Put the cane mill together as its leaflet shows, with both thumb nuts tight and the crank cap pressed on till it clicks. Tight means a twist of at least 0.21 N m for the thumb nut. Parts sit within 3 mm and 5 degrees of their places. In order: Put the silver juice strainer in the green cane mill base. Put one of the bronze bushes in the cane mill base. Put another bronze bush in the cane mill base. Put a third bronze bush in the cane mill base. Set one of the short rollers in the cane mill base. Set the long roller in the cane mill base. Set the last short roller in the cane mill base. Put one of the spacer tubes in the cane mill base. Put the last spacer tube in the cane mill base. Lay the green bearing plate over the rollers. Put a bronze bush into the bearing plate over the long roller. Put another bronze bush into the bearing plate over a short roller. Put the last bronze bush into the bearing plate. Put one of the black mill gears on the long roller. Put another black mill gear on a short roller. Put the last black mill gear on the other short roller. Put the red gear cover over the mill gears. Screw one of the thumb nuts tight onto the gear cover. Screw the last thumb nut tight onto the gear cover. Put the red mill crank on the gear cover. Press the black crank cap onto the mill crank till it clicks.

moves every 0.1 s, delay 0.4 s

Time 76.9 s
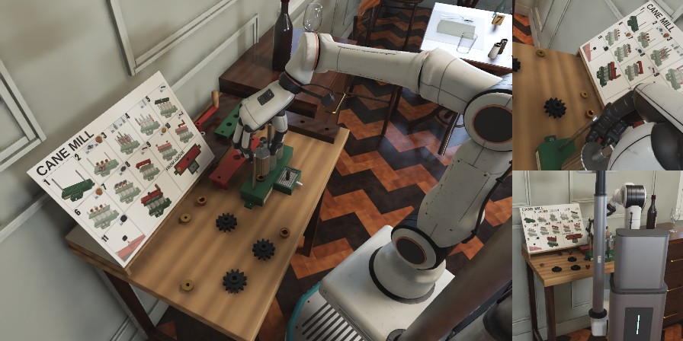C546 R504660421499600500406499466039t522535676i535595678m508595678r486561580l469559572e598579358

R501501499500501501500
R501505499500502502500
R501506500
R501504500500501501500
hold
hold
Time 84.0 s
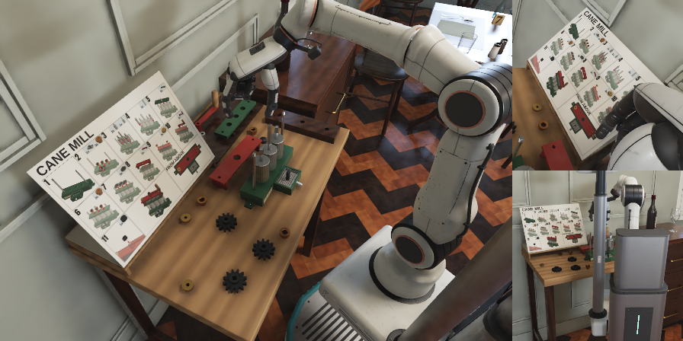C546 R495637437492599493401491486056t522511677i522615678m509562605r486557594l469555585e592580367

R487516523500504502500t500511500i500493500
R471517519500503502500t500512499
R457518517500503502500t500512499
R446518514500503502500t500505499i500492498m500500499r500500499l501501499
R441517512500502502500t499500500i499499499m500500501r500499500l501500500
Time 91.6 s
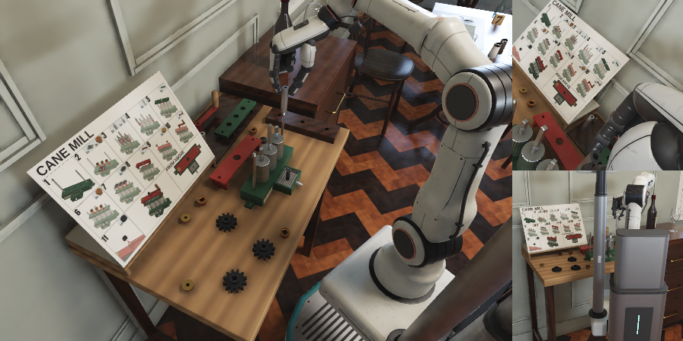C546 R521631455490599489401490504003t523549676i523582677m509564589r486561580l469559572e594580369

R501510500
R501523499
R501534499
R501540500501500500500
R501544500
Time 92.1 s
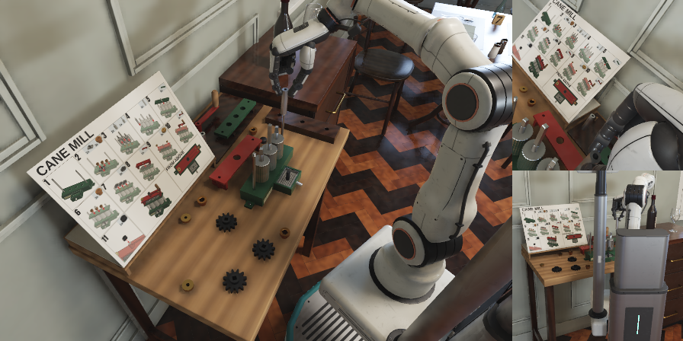C546 R521632455489599489401490504003t523549676i523582677m509564589r486561580l469559572e594580369

R500543499
R501538499
R501531499t500511497
R501522500
R501515500
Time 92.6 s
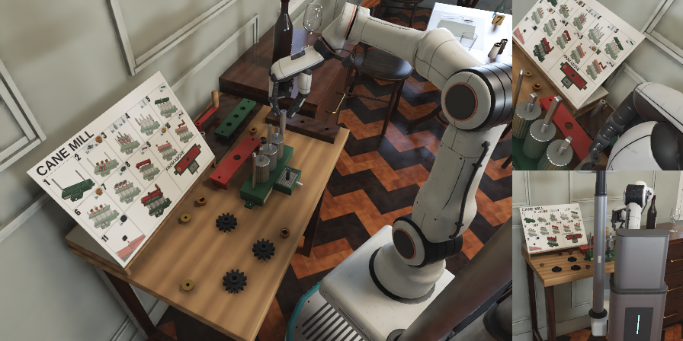C546 R521653455490599489401490504003t523549676i523582677m509564589r486561580l469559572e594580370

R501507499
hold
hold
hold
Rt500505499i500495499
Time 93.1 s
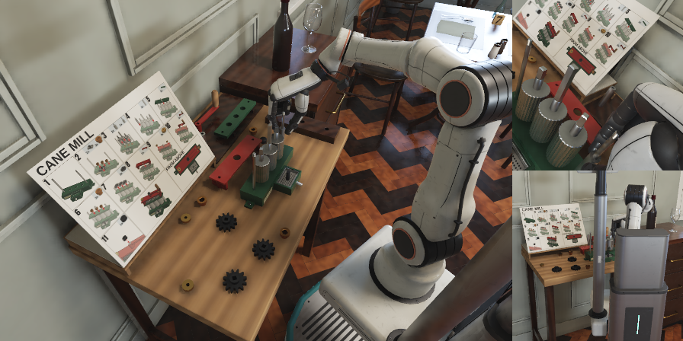C546 R521667455490599489401490504002t522549676i523582678m509564589r486561580l469559572e593581372

Rt500499500i500499500
Ri500501500
Rt500498500i500501500
Rt500498500i500502500
R500499500t500497500i500503500
R500494500t500495500i499507500m500498506r500497504l500498504
R500488501m500499506r500496505
R498485506t500497500i499505500m499498511r500497509l501498508
R494487511i499502500m499500507r500500506l501499506
R487490515499500499500t500499500m499501506r500500504
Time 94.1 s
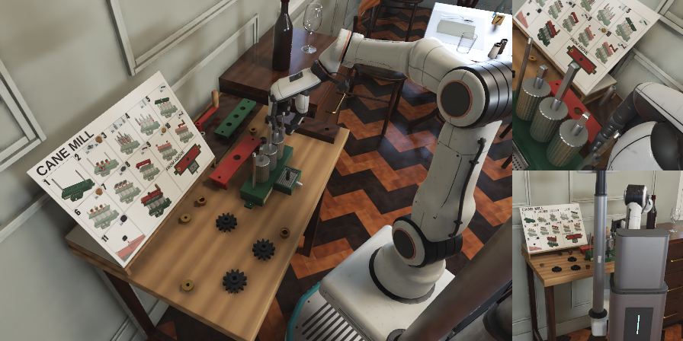C546 R521667455490599489401490504007t522546676i523585678m509564589r486561580l469559572e593581372

R480493515499501498500m500500503r500500503l500500502
R472497512500502498500m500499505r500500503l500500503
R463500507500502499500m500500503r500500503
R454502501500503499500m500501503r500500503
R446503497501505499500l501499501
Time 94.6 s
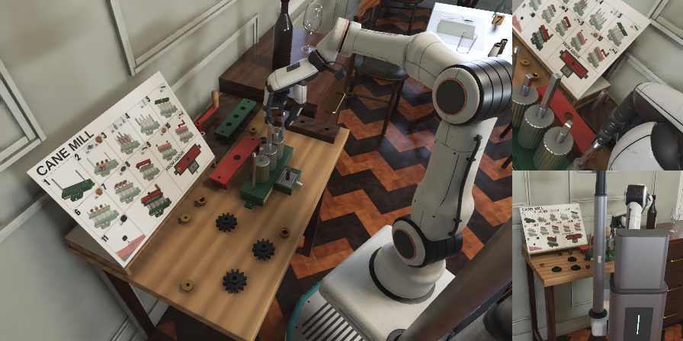C546 R518661459490599489401491504014t521542676i522592678m509562600r486558589l469556581e592581376

R442503494501505499500
R442502493500505499500m500500501
R446502493500505500500
R451502493501505500500
R459501494501504500500
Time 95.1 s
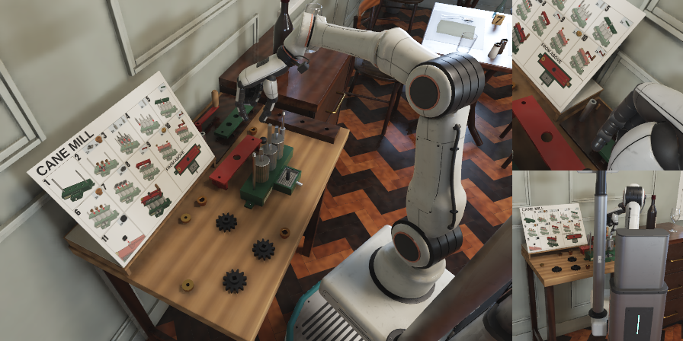C546 R500661463494599487400495508014t521541676i522592678m509562604r486557593l469556584e583585385

R465501494501503501500
R473502495501503501500
R480504496500502501500
R489507498500502501500
R496509499
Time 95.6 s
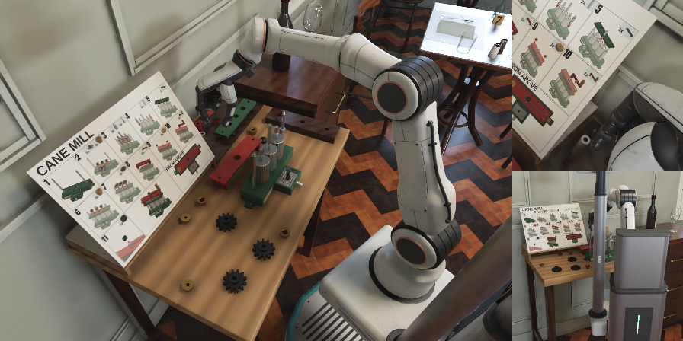C546 R469662460498599487401500517014t521541676i522592678m509562606r486557594l470555585e571590390

R500505499
hold
hold
hold
hold
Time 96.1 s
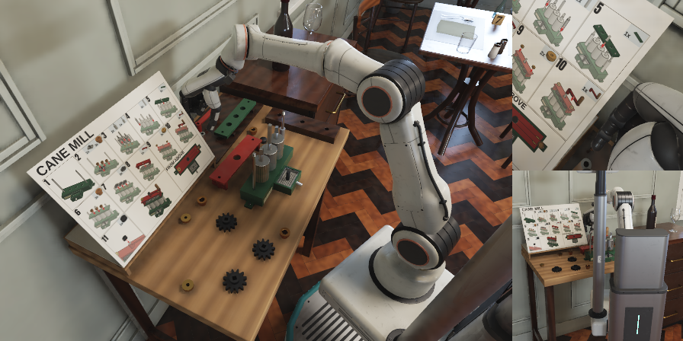C546 R459666459497599486402500521014t521541676i522592678m509562606r486557594l470555585e565593392

R501506500
R501514500
R501518499
R501515499
R501507500
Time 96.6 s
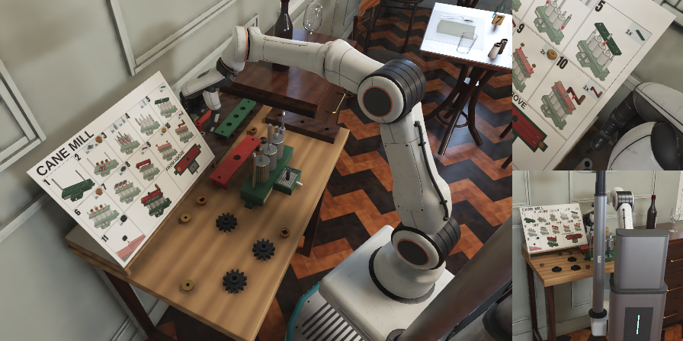C546 R459667459497599487402499521014t521541676i522592678m509562606r486557594l470555585e566593392

R501502500
hold
hold
R502499499500499500500t500504500i500495500
hold
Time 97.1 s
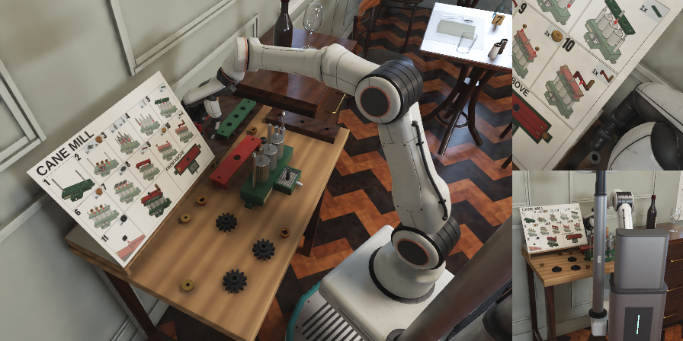C546 R458674459497599487402499521014t521541676i522592678m509562606r486557594l470555585e565593393

Ri500495500
Rt500503500i501495500
Rt500503500i501495500
Rt500503500i501495500
Rt500503500i500495500
Rt499500500i500499500
Rt500504499i500495498m500500498r500500499l500500499
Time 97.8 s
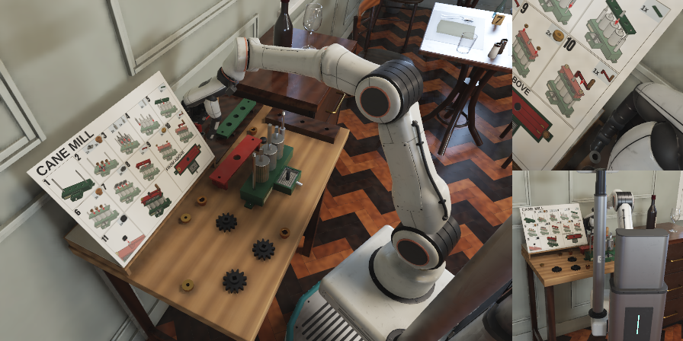C546 R459674459497599487402500520008t522545676i522586678m509562606r486557594l470555585e565593393

Rt500508498i501492497m500499495r500500496l501500496
Rt501511497i501490496
Rm500500495r500500496l501501496
R501498499t501511497i502490497m500500495r500500496l501501496
R501497499r500500496
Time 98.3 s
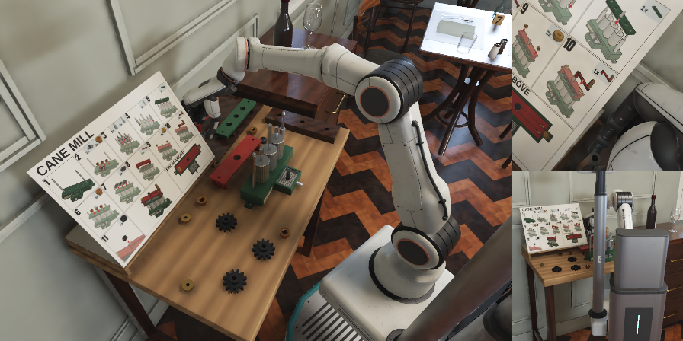C546 R459674459497599487402500520004t521547677i523582678m509562605r486557594l470555584e565593393

R501495500m500500496r500501496l500501497
R501494500m500500496r500501496l500501497
R501492500
R502489500m500500496r499501496l500501497
R503482499m500500496
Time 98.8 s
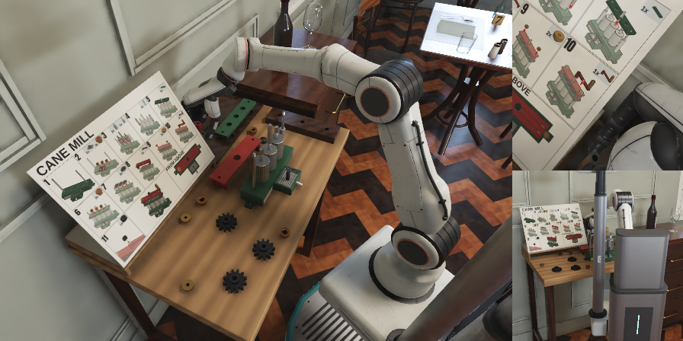C546 R459674458497599487402500520002t521548676i523581678m509562598r486557587l471556578e565593393

R506475498
R519469493500499500500m500501497r500502498l500501498
R533466486500498500500
R539463474500496500500
R538462464500494500500m500501500r499502499
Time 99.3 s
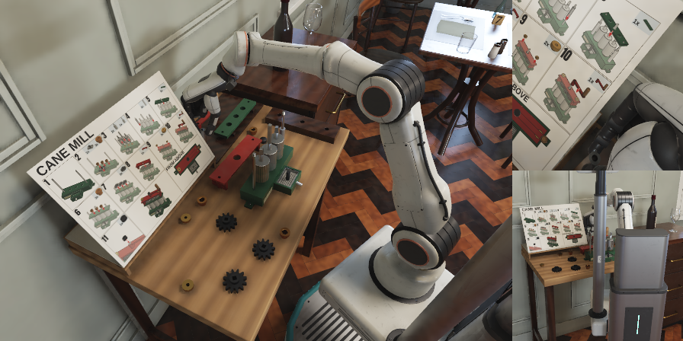C546 R459669458497599487402500520002t521548676i523581678m509562592r486558582l470558574e566593392

R535463458499493499500
R533464455499492498500
R532465454499492498500
R532465453499492499500
R531467455498492499500
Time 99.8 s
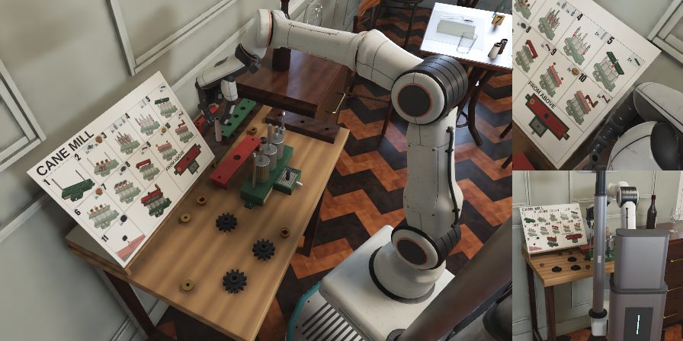C546 R474651448496599488401498515003t521548676i523581678m509563589r486560580l469559572e579584380

R528469457498493498500
R523475465498494498500
R518484474499495498500
R511498485
R505507492498498499500
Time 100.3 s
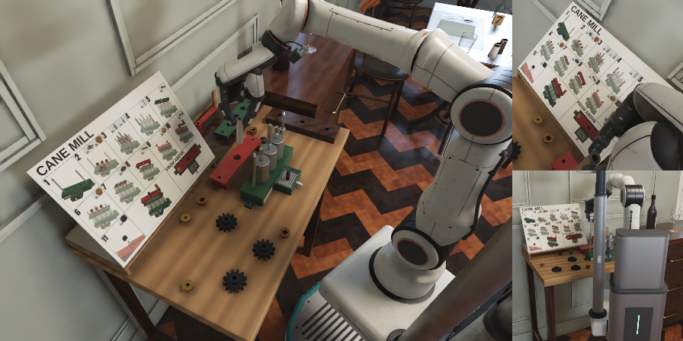C546 R491633423498599488400498502003t521548676i523581678m509564589r485561579l469559572e596579361

R501508498
hold
hold
hold
R500503499
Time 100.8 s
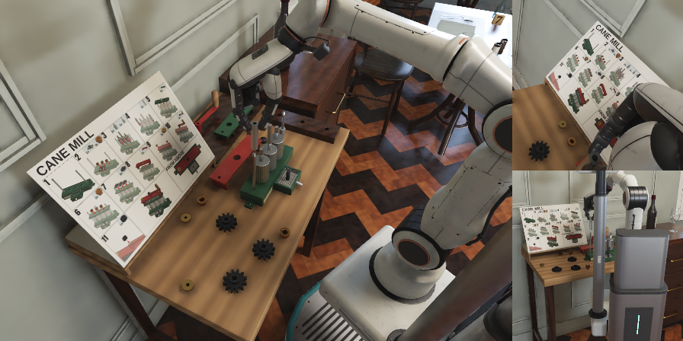C546 R499627411500599487400499495003t521548676i523581678m509564589r485561579l469559572e603580353

R500507499501500499500t502511497i501490497
R500508499
R501507500
R501503500500500501500
R501500500
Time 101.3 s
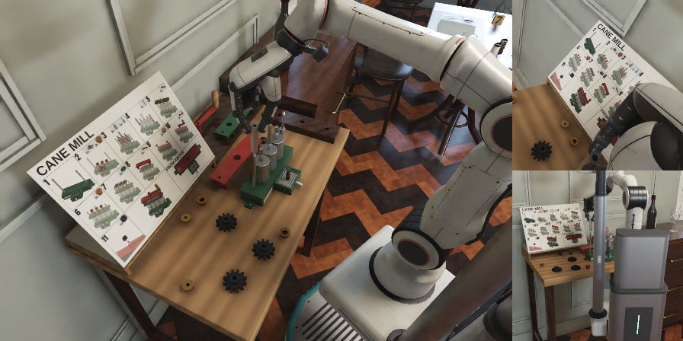C546 R499628411500599486400500494003t521548676i523581678m509564589r485561579l469559572e603580354

hold
hold
R501511500
R501523500
R501534500
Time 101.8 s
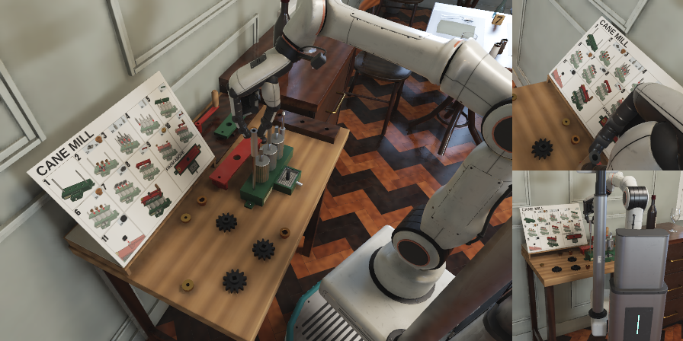C546 R499631411501599487400500494003t522549676i523582678m509564589r485561579l469559572e603580353

R501540501500500501500
R501544501
R502544500
R502538500500500501500
R501531500
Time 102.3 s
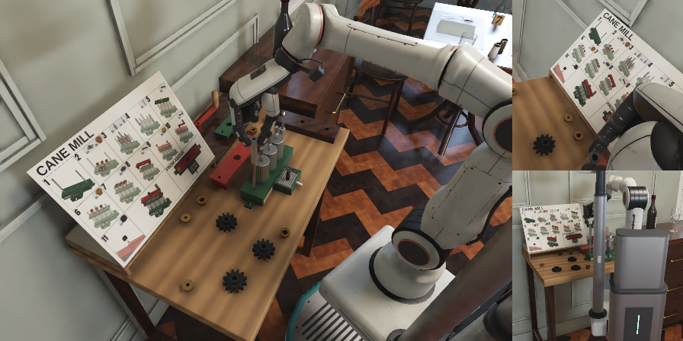C546 R499640411501599487400500494003t522549676i523582678m509564589r485561579l469559572e603580353

R501522500
R501516500
R501508500
R501501500500500501500
hold
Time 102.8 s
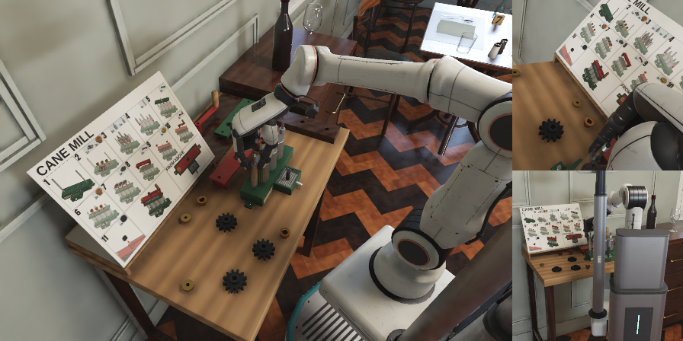C546 R499662411500599486400499494003t522549676i523582678m509564589r485561579l469559572e602580355

hold
Rt500508498i501492498
Rt500503499i500497499
Rt500499500i500501500
Rt500498500i500501500
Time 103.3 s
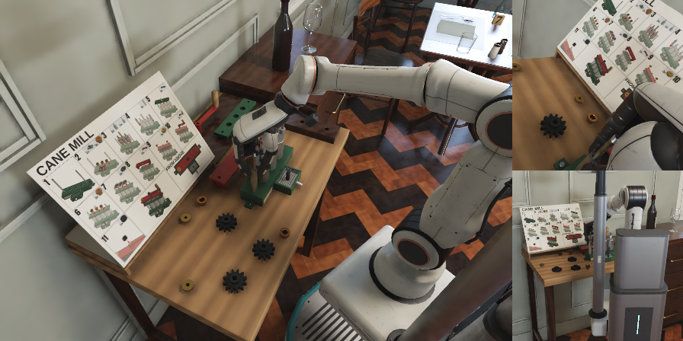C546 R499666411499599486400498494003t522549676i523582678m509564589r485561579l469559572e601579355

Rt500498500i500502500
R500499500t500498500i499502500
R500493500t500495500i499507500m500499502r500499502l500499502
R501486500t500494500i499508500m500501505
R501478500t500496500m500498509r500497508l500499506
R501475500m499499505r500498505l502496506
R501478500m499498509r500498509l501498508
R501484500m499500508r500499507
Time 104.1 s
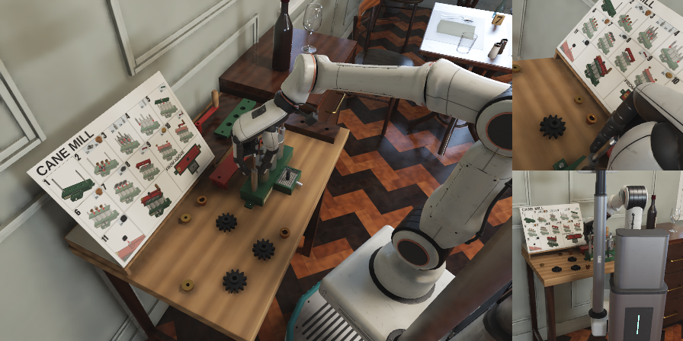C546 R499665411499599486400498494010t522544676i522587678m510563591r486561580l469559573e601580355

R500491500m500500507r500499506l500501504
R500497500r500500503l501500503
hold
Rm500500501
hold
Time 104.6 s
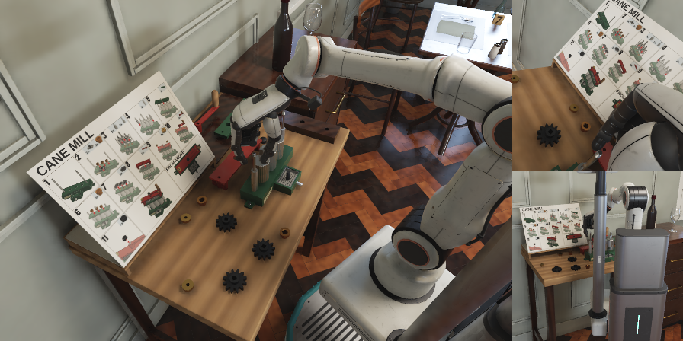C546 R499654411499599487400498494015t522541676i522592678m509562603r486557592l469556582e603580353

Rt499494502i500508502m499500507
Rt499477504i502522503m498502527
Rt500463503i506541502m498531559
Rt501453497i510544497m498577563
Rt501465495i509532496m501575542
Ri506516496m502550512
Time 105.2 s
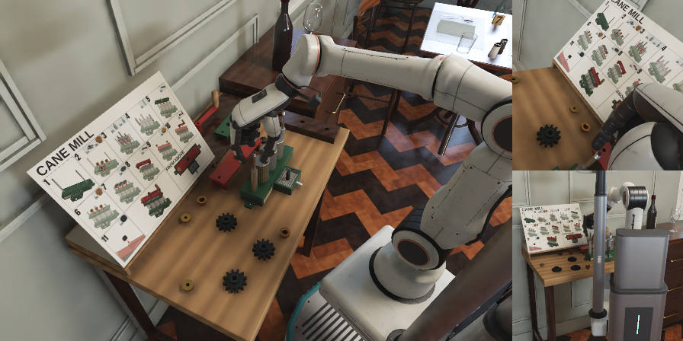C546 R499654411499599487400498494021t521537677i522597680m509561609r486557594l470556584e603580353

Rm502523500
hold
R501498501t500502501i501498500m500495500
R503494503t500508501i501493500m500488500
R506490506500501500500t500511501i500491499m500488500
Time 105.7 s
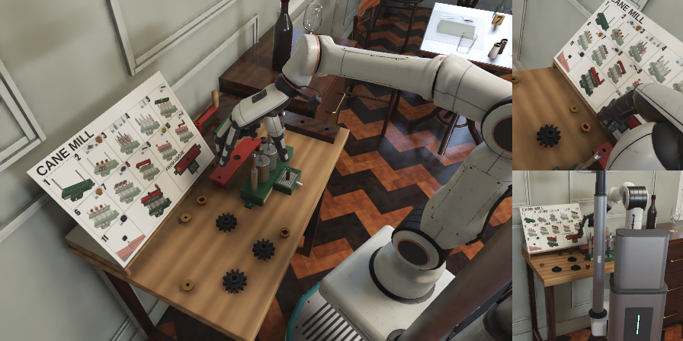C546 R499654411499599486400498494136t522485676i533647678m508640678r486557594l470556584e603580353

R511489513501502500500t500513501i500494499m500489500
R515489522501504501500i500493499m500488500
R519490532501505501500i500489500m500488500
R521491540502506501500t499503498i500489500m500488500
R516493544502507500500t499508499i500488500m500488500
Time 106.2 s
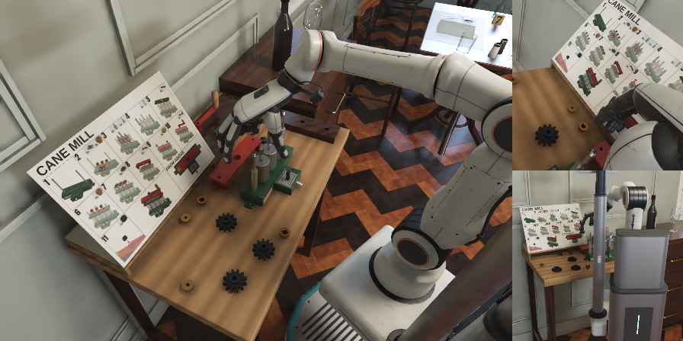C546 R500652412499599487400498494125t522490676i534637679m509636678r486557594l470556584e603580353

R509494543502507500500t500510500i500488500m500488500
R501496541503507500500t500511500i500488500m500495500
R493499539503507500500t500511500i500489500m500495500
R484504540503508500500t500511500i500495500m500496500
R477509543503509501500t500511500i500496500
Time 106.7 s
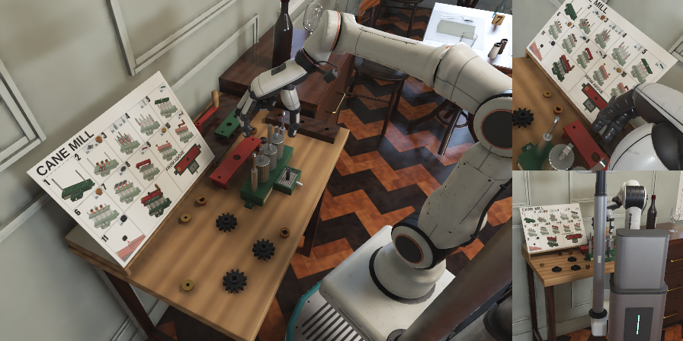C546 R509646432495599490400496506091t521506677i533621678m508616678r486557594l470556584e601580354

R472516547503510501500t500502500i500497500
R470522549504510501500t501510499i500492499m500494499r500500497l500500498
R472527551504510502500t500502500i501500500m501500500r500499500l501500500
R477529550505509502500t500508499i500498499m500497499r500500499l501500499
R482530549505509502500t500499500i500504500m500503500r500500502l501500501
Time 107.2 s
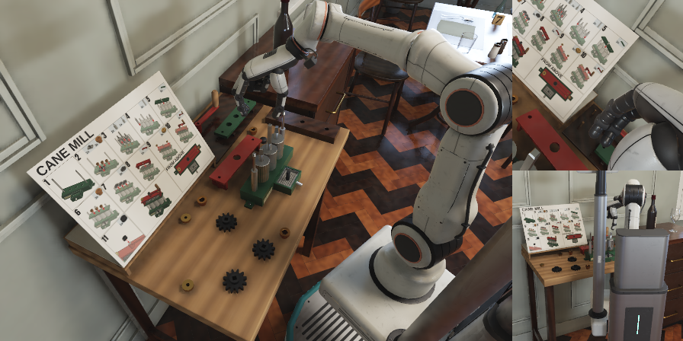C546 R502648455494600494402495520065t521522677i533608678m508608678r486557594l470556584e593580368

R484529545504508502500t500499500l500500501
R486527540504507501500i500503501m500503501r500500501
R488525533504506501500
R490521525504505501500
R492520519504504501500
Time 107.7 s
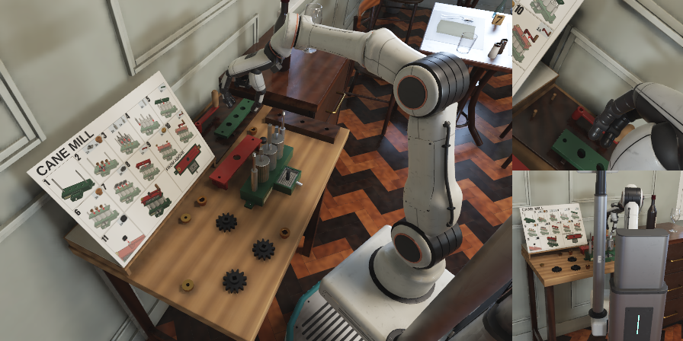C546 R489663483493600499407494536057t522527676i534606677m509606677r486557593l470556584e580586388

R495516510
R498513504502501501500
R499507501
hold
hold
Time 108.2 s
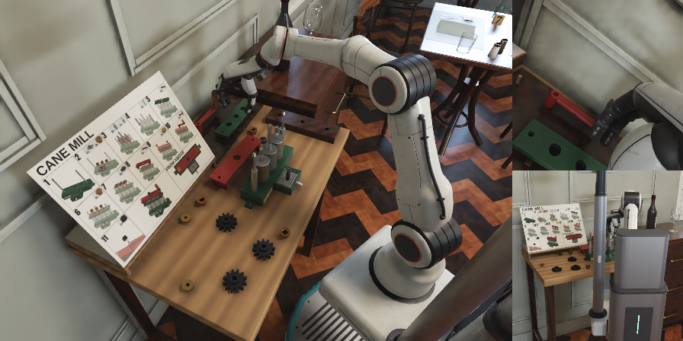C546 R484676499493600503411492544061t521526676i534608678m509608678r486557594l470556585e573593400

hold
hold
hold
R500499499
hold
hold
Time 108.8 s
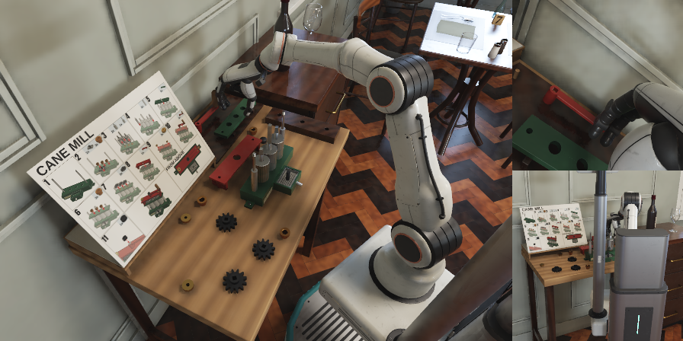C546 R484678499492600505411491544061t521526676i534608678m509608678r486557594l470556585e573594401

hold
R501508499
R501516499
R501520499
R501517499
R501511499
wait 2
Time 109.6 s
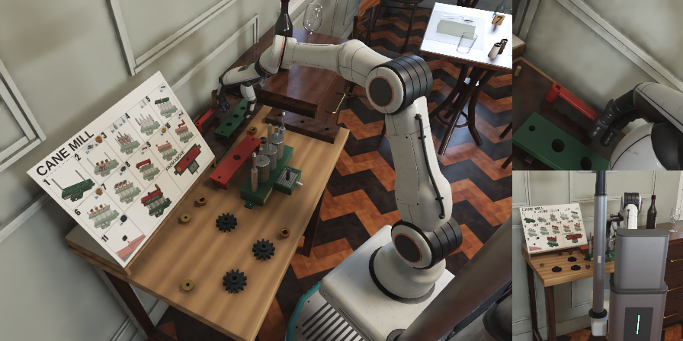C546 R483682499492600504411491544061t521526676i534608678m509608678r486557594l470556585e572595401

hold
Rt500505500i500494500m500495500
R501499499499501501500
Rt500505500i500494500m500495500
R501499500500500500500t500504500i500494500m500495500
Ri500499500m500495500
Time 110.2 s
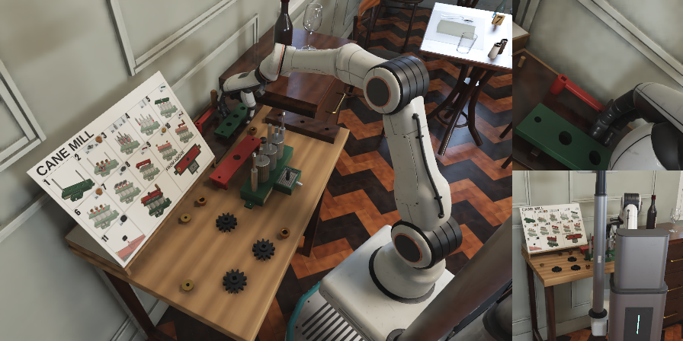C546 R483687499492600505411491544061t521526676i534608678m509608678r486557594l470556585e571596402

R501499499t500499500i500498499m500499499
Rt500511498i499494498m500496498r500500498l501500498
Rt501522495i499488497m500491496r500500496l501500496
Rt502530493i498485497m500487496r500500496
Rr500500496l501501496
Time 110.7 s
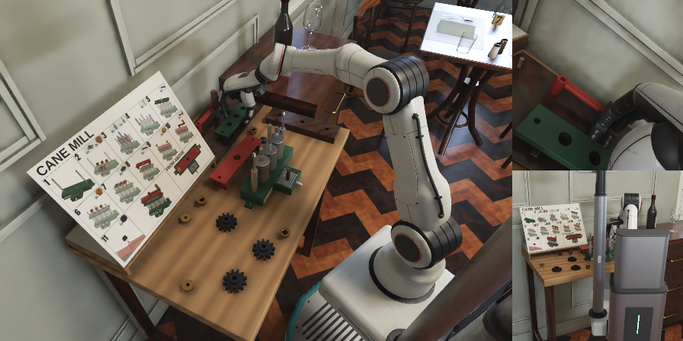C546 R483687499491600504411491545050t522530677i534602678m509601678r486557594l470556585e571596402

Ri498484497m499486496r500500496l501501496
Rr500500496
R500497500r500501496l500501497
R501496500t503529492m500487496r500501496l500501497
R501495500
R501493499r500501496l500501497
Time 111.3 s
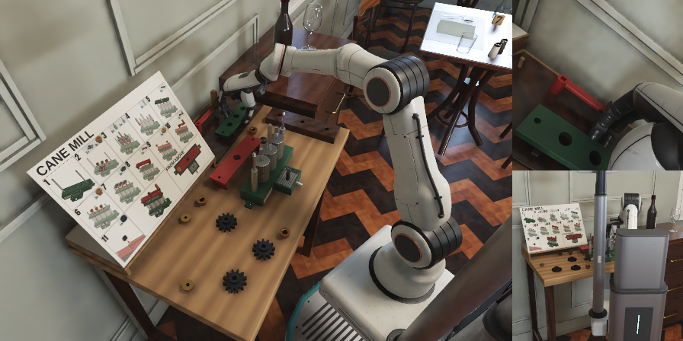C546 R483687499492600504411491545046t521533676i534600678m509601677r486557588l470556579e572596402

R500491499
R501488498
R503482493r499502498l500501499
R506474486
R510467473
